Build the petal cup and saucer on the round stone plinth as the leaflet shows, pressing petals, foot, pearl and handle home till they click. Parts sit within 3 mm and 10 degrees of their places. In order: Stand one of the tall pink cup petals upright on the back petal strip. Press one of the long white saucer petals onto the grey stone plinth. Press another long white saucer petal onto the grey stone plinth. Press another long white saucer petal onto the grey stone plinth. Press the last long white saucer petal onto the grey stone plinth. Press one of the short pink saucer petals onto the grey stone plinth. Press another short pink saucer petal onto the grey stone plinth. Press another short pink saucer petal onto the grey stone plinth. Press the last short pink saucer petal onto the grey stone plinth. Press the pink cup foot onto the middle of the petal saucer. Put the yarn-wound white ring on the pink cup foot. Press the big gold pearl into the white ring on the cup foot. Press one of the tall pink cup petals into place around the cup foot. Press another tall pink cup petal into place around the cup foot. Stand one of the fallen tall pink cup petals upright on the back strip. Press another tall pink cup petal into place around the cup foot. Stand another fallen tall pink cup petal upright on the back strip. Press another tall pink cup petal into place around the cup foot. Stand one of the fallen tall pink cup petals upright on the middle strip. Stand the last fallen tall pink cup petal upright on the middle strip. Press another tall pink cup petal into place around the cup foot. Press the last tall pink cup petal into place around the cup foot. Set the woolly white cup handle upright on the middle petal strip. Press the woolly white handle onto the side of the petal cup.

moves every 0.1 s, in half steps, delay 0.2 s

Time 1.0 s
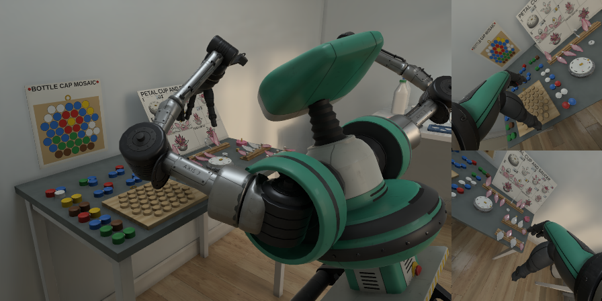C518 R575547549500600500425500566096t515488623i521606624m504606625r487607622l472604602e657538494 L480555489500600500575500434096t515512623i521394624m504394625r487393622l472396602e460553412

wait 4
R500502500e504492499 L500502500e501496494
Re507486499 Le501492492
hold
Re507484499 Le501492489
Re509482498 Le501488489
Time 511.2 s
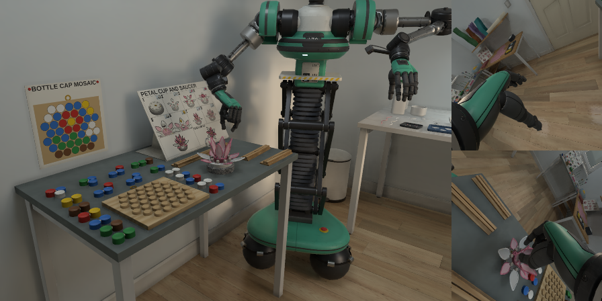C518 R502577558486599491585507447011t515529624i515565625m506544574r490540566l479539559e494532655 L648547545498599487519514597096t515512623i521394624m504394625r487393622l472396602e723481622

R487496516509564485500
R484496518509562485500
R481496521507562484500
R479498525506562482500
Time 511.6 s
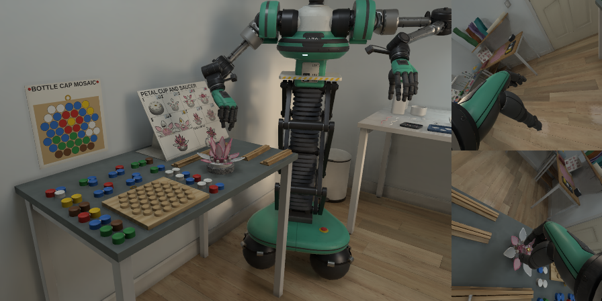C518 R499577562495600503554505416011t515529624i515565625m506544574r490540566l479539559e494534662 L648547545498599487519514597096t515512623i521394624m504394625r487393622l472396602e723481622

R474500532503562482500
R472502539500562482500
R468502542499562483500
R464504548497562484500
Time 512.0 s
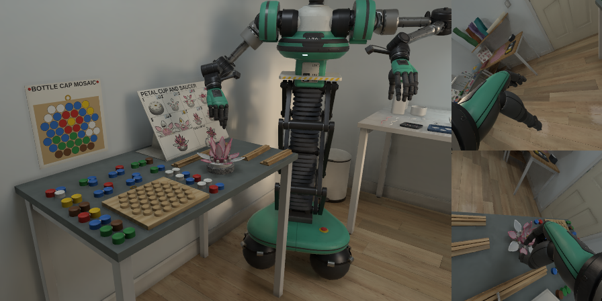C518 R495577568509599505513503401011t515529624i515565625m506544574r490540566l479539559e495535672 L648547545497599487519514597096t515512623i521394624m504394625r487393622l472396602e723481622

R459510554496562483500
R457514558494562484500e549522569
R454520564493562485500
R451526569491560486500
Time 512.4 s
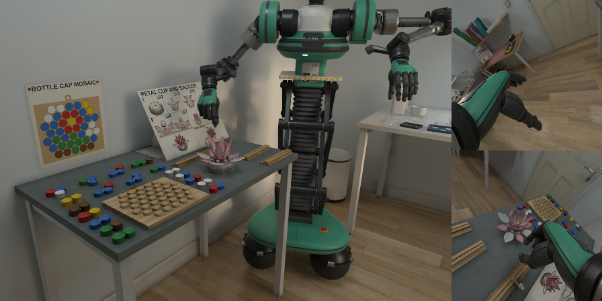C518 R486579580522597493464501407011t515529624i515565625m506544574r490540566l479539559e501538686 L648547545498599487519514597096t515512623i521394624m504394625r487393622l472396602e723481622

R449534570491550489500
R451538564494536492500
R461540550497520497500
R469538538
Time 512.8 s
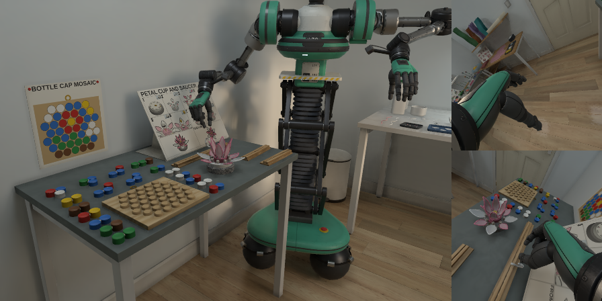C518 R477585592525595480438500422011t515529624i515565625m506544574r490540566l479539559e513541698 L648547545497599487519514597096t515512623i521394624m504394625r487393622l472396602e723481622

R479532525
R489524515
R495516507
R500510503
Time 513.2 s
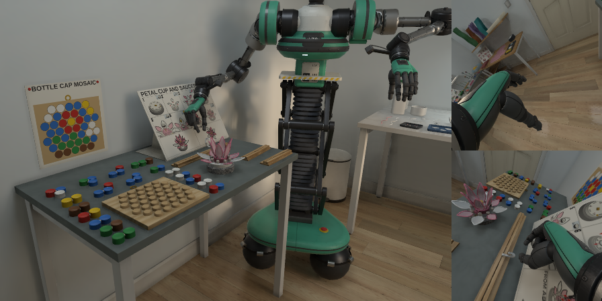C518 R472591597525595479435500424011t515529624i515565625m506544574r490540566l479539559e515541701 L648547545498599487519514597096t515512623i521394624m504394625r487393622l472396602e723481622

hold
R500500500
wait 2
R506504498500498500500
R515508496500496500500
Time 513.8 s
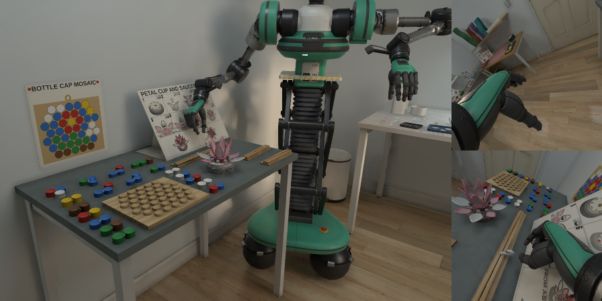C518 R472593598525595480436500424011t515529624i515565625m506544574r490540566l479539559e515541701 L648547545498599487519514597096t515512623i521394624m504394625r487393622l472396602e723481622

R519512495500496500500
R519514495500496500500
R516518494500496500500
R515520496500496500500
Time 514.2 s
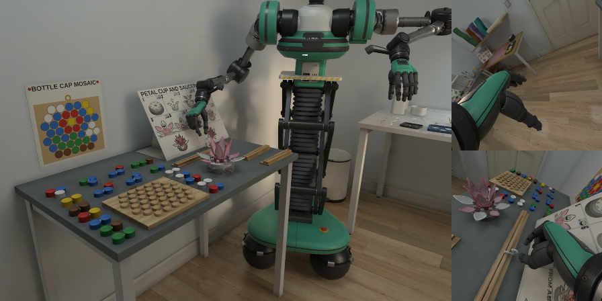C518 R475595597525595480438500422011t515529624i515565625m506544574r490540566l479539559e516541701 L648547545498599487519514597096t515512623i521394624m504394625r487393622l472396602e723481622

R509520498500496500500
R504518499
R503516500
R503514500
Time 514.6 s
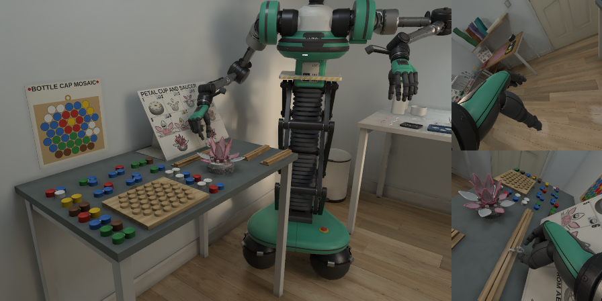C518 R477599596525595481440500420011t515529624i515565625m506544574r490540566l479539559e516542700 L648547545498599487519514597096t515512623i521394624m504394625r487393622l472396602e723481622

R500510500
R500506500
hold
hold
